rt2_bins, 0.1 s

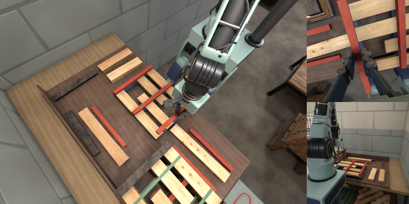R 426 139 965, -1 0 -100, 0 -100 0, 17. Base. Camera 686 197 1535, -34 -25 -91, -73 68 8

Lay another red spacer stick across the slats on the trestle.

0 128 127 119 128 128 128 239 128 128 128
